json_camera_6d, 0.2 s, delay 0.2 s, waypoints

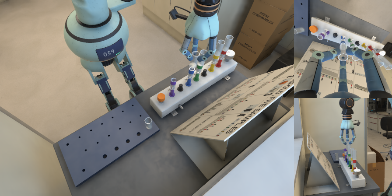R 157 -140 563, 6 55 83, 91 -37 18, 18, tips 0 -16 146, 15 9 145, -15 9 146. Base. Camera 592, -5 -55 -83
{"arm": {"position": [0.157, -0.140, 0.563], "rotation": [-0.413, -0.743, 0.526, 0.909, -0.375, 0.184], "gripper": 0.018, "thumb": [0.000, -0.016, 0.146], "index": [0.015, 0.009, 0.145], "middle": [-0.015, 0.009, 0.146]}, "base": [0.000, 0.000, 0.000]}

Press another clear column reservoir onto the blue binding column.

{"arm": {"position": [0.157, -0.132, 0.574], "rotation": [-0.412, -0.741, 0.530, 0.909, -0.377, 0.179], "gripper": 0.003, "thumb": [0.000, -0.006, 0.141], "index": [0.003, 0.003, 0.139], "middle": [0.000, -0.001, 0.137]}, "base": [0.000, 0.000, 0.000]}
